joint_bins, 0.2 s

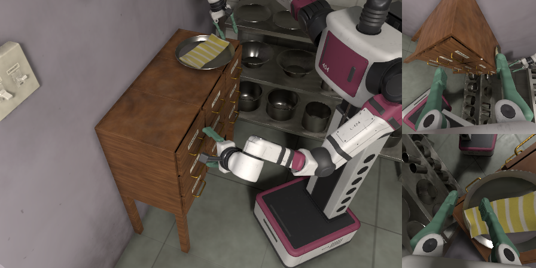R joints -17 94 57 -76 102 -120, 208 -571 1020, -30 25 -92, 94 -11 -34, 45. L joints 40 2 88 61 -89 30, 549 -5 1007, 15 -87 -47, -12 -49 87, 100. Torso joints 797. Camera 813 621 1818, -24 -63 -74, -92 38 -3

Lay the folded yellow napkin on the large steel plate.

111 134 164 147 119 181 123 128 128 128 128 128 128 255 128
